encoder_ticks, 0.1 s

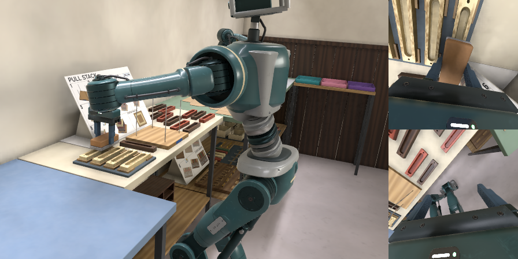R joints 104 86 -81 133 -74 106 -105, 292 -331 231, 1 -2 -100, -42 -91 1, 110. L joints 76 49 -85 97 80 -86 -34, 476 239 53, 0 0 -100, 99 13 0, 49. Torso joints 365. Base. Camera -401 1114 493, 47 -83 -30, -86 -51 6
3231,3022,1125,3566,1206,3254,854,110,2910,2604,1083,3156,2958,1074,1661,49,365,0,0,2048

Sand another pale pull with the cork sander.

3231,3020,1126,3564,1207,3255,854,110,2911,2606,1071,3151,2958,1087,1657,36,364,0,0,2048
